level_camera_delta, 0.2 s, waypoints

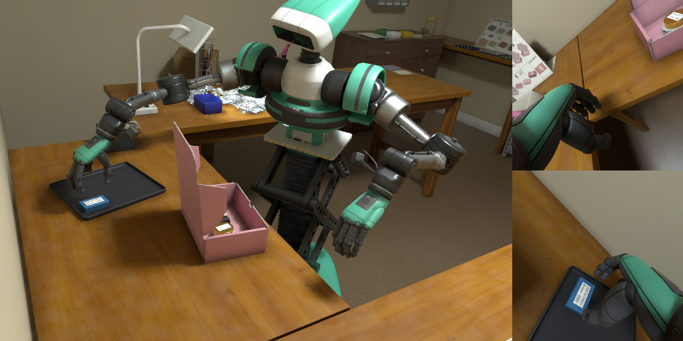R -410 629 1079, 0 100 0, -74 1 -67, 62, tips 15 8 125, 24 85 126, 6 85 125, -9 40 66, -21 39 60. L 268 608 845, 1 100 0, 79 -1 62, 47, tips 15 -16 125, 21 -78 126, 4 -78 125, -13 -78 122, -27 -80 109. Base. Camera 1525, 4 46 89, 100 -8 0

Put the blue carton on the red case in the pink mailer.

R501513499500502501519t500489500i500512500m500512500l500500500 L500500500500500500501t500500500i500500500m500500500r501499500l500500500 B500500500
